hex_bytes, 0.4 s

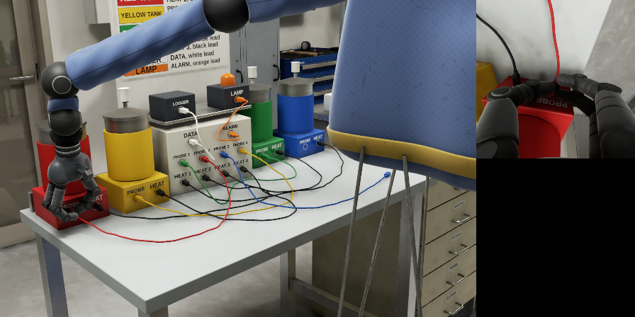R -440 533 1330, -7 99 16, -68 6 -73, 1, tips 0 -13 158, 15 11 161, -15 12 162. Base. Camera 575, -1 28 96, 100 3 0

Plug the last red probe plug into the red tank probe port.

8178097F4800800800FFF8007B082B80083F81B80083381A800800800
